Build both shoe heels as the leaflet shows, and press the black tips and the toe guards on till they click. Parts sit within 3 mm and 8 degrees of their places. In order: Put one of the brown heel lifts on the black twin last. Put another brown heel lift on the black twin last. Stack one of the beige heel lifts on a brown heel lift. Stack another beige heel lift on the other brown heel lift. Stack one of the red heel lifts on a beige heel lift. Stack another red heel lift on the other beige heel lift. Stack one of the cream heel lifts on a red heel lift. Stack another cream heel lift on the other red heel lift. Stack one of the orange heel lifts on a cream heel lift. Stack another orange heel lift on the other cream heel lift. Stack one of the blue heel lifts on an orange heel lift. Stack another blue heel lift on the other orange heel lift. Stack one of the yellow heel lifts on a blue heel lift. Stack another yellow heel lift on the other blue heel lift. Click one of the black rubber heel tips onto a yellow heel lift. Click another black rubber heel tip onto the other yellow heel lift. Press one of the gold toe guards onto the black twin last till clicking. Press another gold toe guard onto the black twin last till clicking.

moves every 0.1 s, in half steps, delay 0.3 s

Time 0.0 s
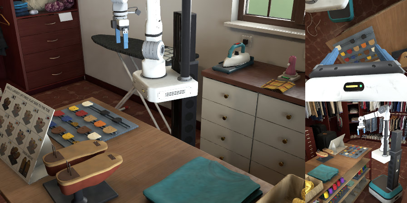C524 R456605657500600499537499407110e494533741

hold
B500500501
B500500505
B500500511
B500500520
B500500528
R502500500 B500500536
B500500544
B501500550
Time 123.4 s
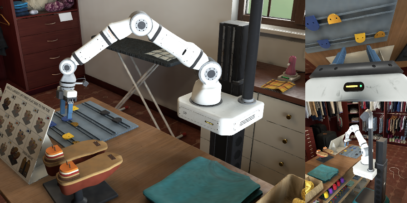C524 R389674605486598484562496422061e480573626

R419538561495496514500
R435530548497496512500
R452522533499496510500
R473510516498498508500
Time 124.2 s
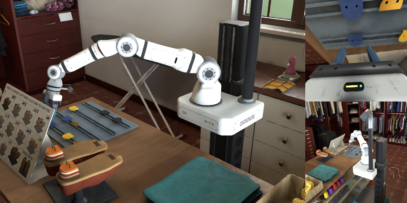C524 R362686627475594477567500426061e464600640

R502512500
R502524500
R500534500
R500534500
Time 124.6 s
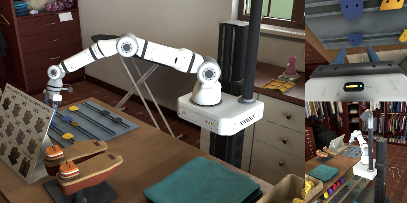C524 R362686627475594477567500426061e464600640

R500526500
R500520500
R500510500
hold
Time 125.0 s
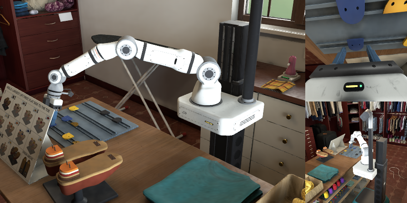C524 R362693627475594477567500426061e463603640

hold
hold
R500500500500500500460
R500500500500500500460
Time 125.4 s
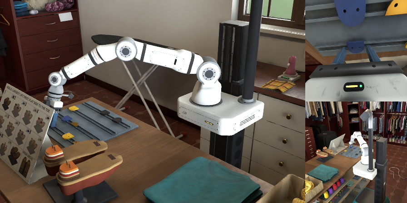C524 R362695627475594477567500426061e463605640

R500500500500500500460
R500500500500500500460
R500500500500500500460
R500500500500500500490
R502498500500500500490
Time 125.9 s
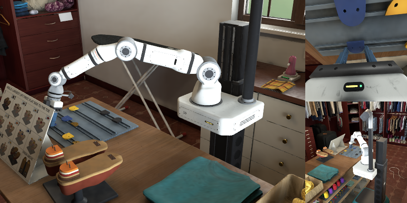C524 R362695627475594477567500426048e463605640

R504482500500500500490
R510460497
R529432488500498498500
R555414477500498496500
R580412465502500492500
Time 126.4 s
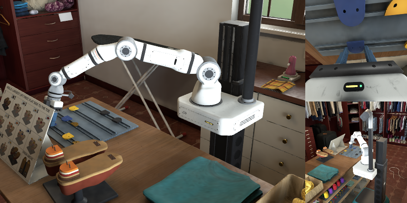C524 R362694627475594477567500426047e463604640

R596422456501500486500
R601434450503502482500
R601440444503502482500
R603446438503502484500
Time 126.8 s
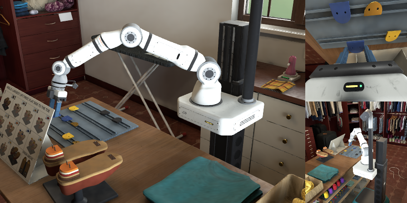C524 R372678623477595477567499426047e471585638

R600450432503502486500
R594454422505502486500
R589458415507500488500
R581462407507498490500
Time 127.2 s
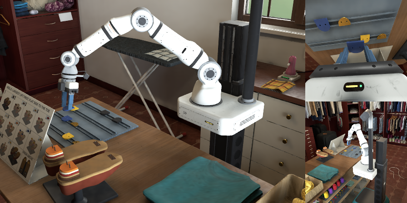C524 R393666611487597479566493425047e483568632

R572464402508498492500
R558468392506498496500
R545472385506498498500
R529476380504498502500
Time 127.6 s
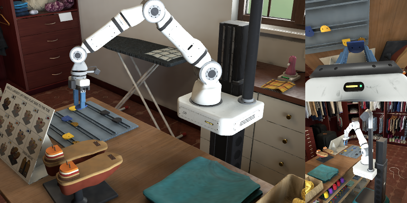C524 R412657594495598483565491424047e495557624

R515480377504498504500
R501484374502500508500
R489486372501502510500
R477490373497504510500
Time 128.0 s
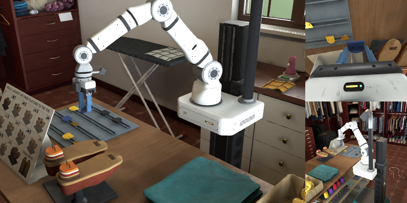C524 R422651571496599488566493425047e501556614

R467494376495506512500
R457500378493506514500
R451504379491506517500
R447508387489508517500
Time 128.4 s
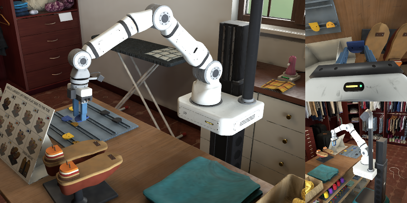C524 R420648545491599489565498424047e499563600

R446514397487508517500
R455514422489506515500
R467514450493504510500
R483506475494504506500
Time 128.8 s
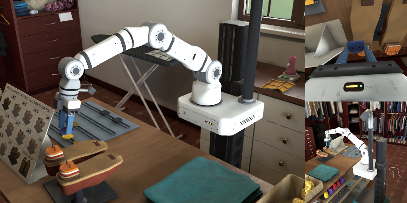C524 R411648520480597485561500421047e493579587

R492502492
hold
hold
hold
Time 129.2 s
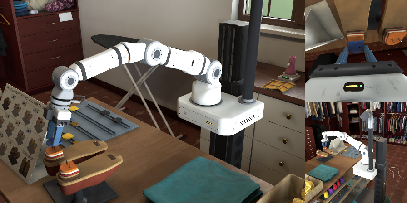C524 R404651508473594481558500419047e490592580

hold
R500504500
R500510500
R500516500
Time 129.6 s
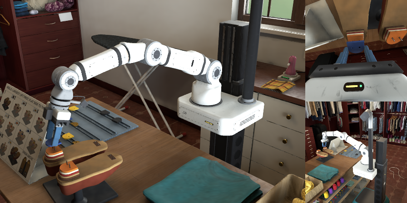C524 R403651508472594480558500418047e490592580

R500516500
R500518500
R502520502
R502518502
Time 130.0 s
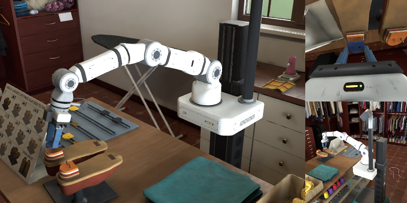C524 R403653508472594480558500418047e490593580

R502510502
R502506502
hold
hold
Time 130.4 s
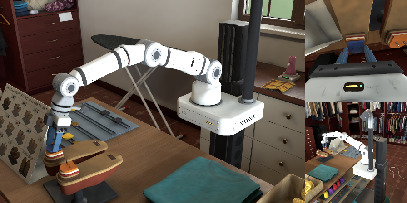C524 R403657508472594480558500418047e490593580

hold
R502500502500500500514
hold
hold
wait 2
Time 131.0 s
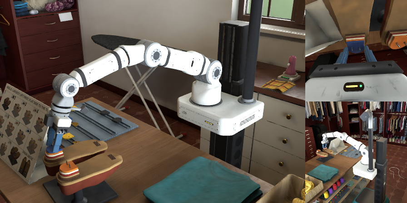C524 R403657508472594480558500418047e490593580

hold
R502488504
R509470512
R524458535502500498500
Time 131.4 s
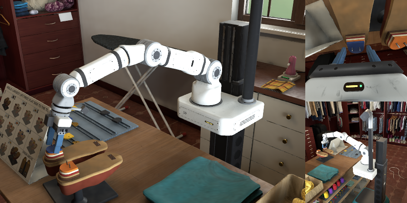C524 R403658508472594480558500418061e490593580

R548458565506500492500
R564468594509498487500
R571482610513496481500
R569498616513494479500
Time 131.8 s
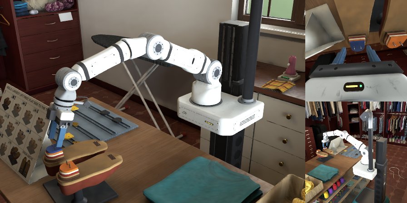C524 R407652513473594481558500418061e492587582

R563508619509492479500
R557514623505492482500
R549518625503492484500
R537524624501494484500
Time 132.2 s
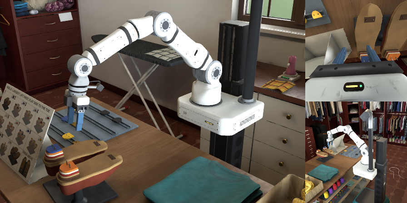C524 R421649535485598487560499420061e499567594

R525528625497496486500
R513532625495498488500
R501534626494498492500
R487536623492500496500
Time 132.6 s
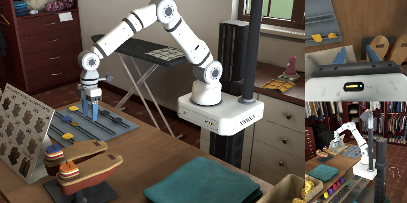C524 R430653560496599488564493423061e504556607

R475538620490502499500
R461540614490504503500
R450542611490504505500
R438542606492502508500
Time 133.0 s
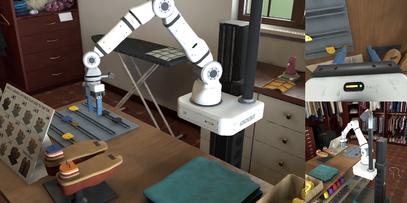C524 R429661586500598482564486424061e503552620

R430542600493502512500
R421540595493502516500
R415540591495500518500
R407540586497500520500
